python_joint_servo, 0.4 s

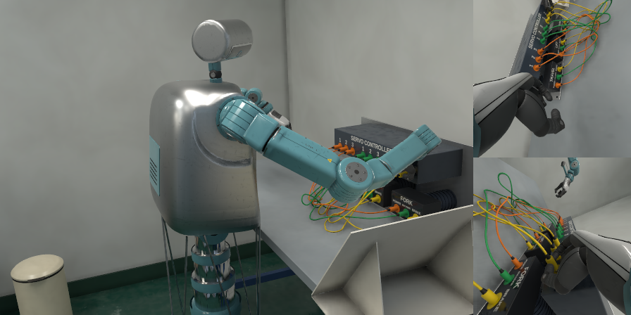R joints 56 32 -32 72 91 -73 -83, 598 -185 161, 37 24 -90, -5 97 24, 3, tips 19 34 106, 18 58 108, 7 45 62. L joints 48 90 -49 118 86 -43 -23, 442 381 182, 18 17 -97, -68 73 0, 12, tips 18 -28 106, 18 -66 108, 7 -44 74. Torso joints 317. Base. Camera -337 -1374 653, 30 92 -26, 94 -33 -7
right.servo_j([0.977, 0.564, -0.562, 1.255, 1.597, -1.267, -1.453])
right.gripper.move(0.003)
right.move_thumb(0.019, 0.034, 0.106)
right.move_index(0.018, 0.058, 0.108)
right.move_middle(0.007, 0.045, 0.062)
left.servo_j([0.831, 1.570, -0.858, 2.068, 1.500, -0.756, -0.406])
left.gripper.move(0.012)
left.move_thumb(0.018, -0.028, 0.106)
left.move_index(0.018, -0.066, 0.108)
left.move_middle(0.007, -0.044, 0.074)
torso.move(0.317)
base.move(0.000, 0.000, 0.000)

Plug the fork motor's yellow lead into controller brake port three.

right.servo_j([1.032, 0.524, -0.564, 1.132, 1.624, -1.319, -1.573])
right.gripper.move(0.000)
right.move_thumb(0.019, 0.049, 0.098)
right.move_index(0.022, 0.041, 0.097)
left.servo_j([0.832, 1.566, -0.858, 2.065, 1.498, -0.759, -0.405])
left.move_thumb(0.018, -0.027, 0.107)
left.move_index(0.018, -0.067, 0.107)
